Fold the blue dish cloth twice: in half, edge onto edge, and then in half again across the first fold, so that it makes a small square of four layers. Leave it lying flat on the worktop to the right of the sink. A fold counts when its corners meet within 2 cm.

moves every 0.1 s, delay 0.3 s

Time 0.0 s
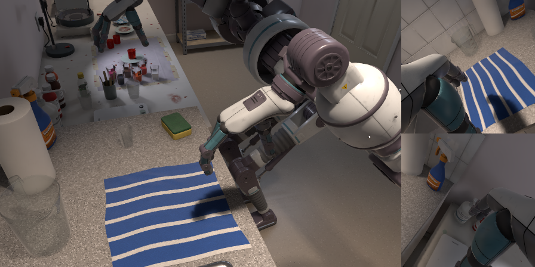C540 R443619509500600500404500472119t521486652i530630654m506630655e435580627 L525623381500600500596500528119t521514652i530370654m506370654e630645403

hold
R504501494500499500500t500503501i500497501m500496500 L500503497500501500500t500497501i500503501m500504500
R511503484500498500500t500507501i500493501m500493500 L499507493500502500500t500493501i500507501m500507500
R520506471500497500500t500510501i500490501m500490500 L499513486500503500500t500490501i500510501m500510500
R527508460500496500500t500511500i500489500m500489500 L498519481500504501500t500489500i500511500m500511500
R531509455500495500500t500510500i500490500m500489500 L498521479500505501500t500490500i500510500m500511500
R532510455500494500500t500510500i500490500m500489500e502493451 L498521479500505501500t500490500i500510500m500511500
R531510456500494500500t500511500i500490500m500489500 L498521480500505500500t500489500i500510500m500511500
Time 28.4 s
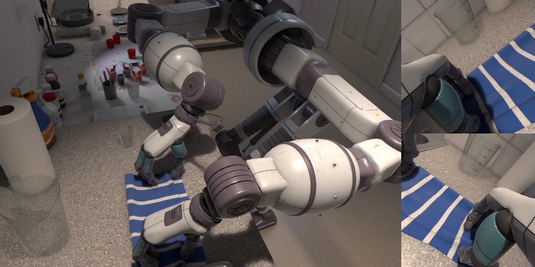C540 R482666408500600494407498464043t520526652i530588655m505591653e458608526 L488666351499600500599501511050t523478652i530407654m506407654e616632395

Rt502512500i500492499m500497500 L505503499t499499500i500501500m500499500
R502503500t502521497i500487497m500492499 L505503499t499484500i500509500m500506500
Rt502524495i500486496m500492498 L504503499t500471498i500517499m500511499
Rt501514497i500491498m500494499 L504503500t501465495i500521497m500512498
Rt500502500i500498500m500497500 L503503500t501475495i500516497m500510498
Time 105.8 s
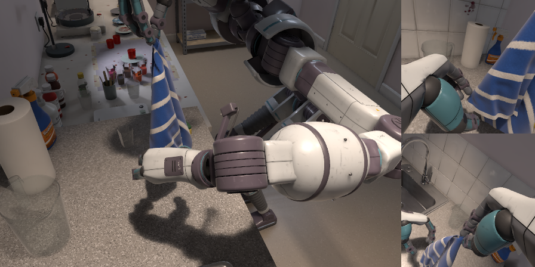C540 R481567408503599490419497442000t520551652i531565655m507559651e477562532 L486632384493574567599500511043t522474654i530410655m506410654e614627394

L500499499
L501499498
L502498496
L503497493
L504495489
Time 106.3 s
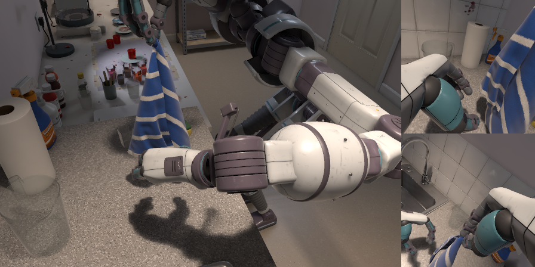C540 R481567408503599490419497442000t520551652i531565655m507559651e477562532 L486632383493574567599500511043t522474653i530411655m506410655e614626393

L506493484
L508491481
L509491478
L509491477
L508491478
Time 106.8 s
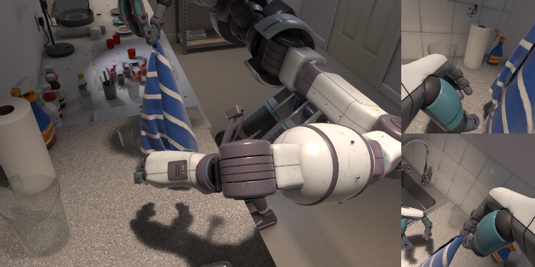C540 R481567408503599490419497442000t520551652i531565655m507559651e477562532 L488630378493574567599500511043t522474653i530411655m506410655e613626393

L507492483
hold
L501499498
hold
hold
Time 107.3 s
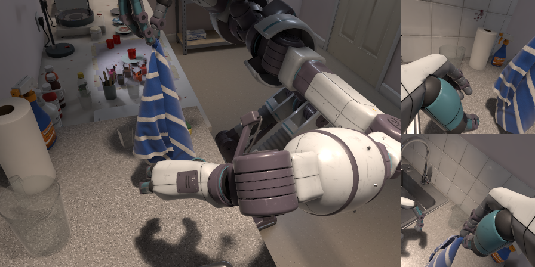C540 R481567408503599490419497442000t520551652i531565655m507559651e477562532 L492625368493574567599500511043t522474653i530411655m506410655e610625392

hold
hold
hold
hold
hold
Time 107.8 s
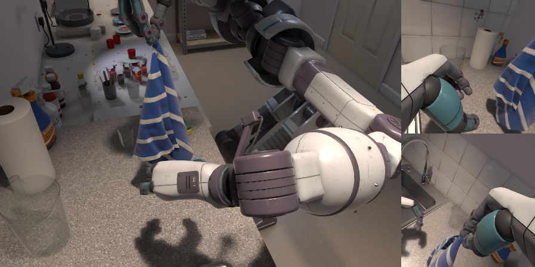C540 R481567408503599490419497442000t520551652i531565655m507559651e477562532 L492625367493574567599499511043t522474653i530411655m506410655e609625392

hold
hold
hold
hold
hold
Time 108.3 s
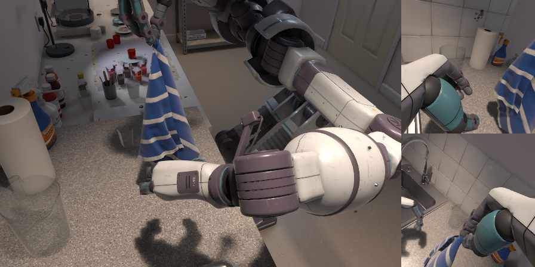C540 R481567408503599490419497442000t520551652i531565655m507559651e477562532 L492625367493574567599499511043t522474653i530411655m506410655e609625392

hold
hold
hold
hold
hold
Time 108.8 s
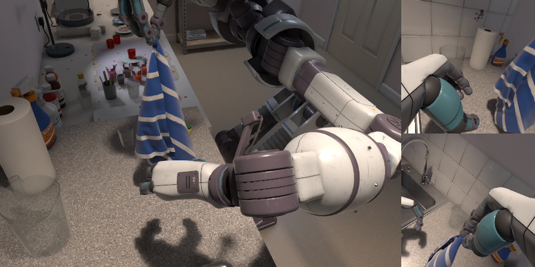C540 R481567408503599490419497442000t520551652i531565655m507559651e477562532 L492625367493574567599499511043t522474653i530411655m506410655e609625392

hold
hold
hold
hold
hold
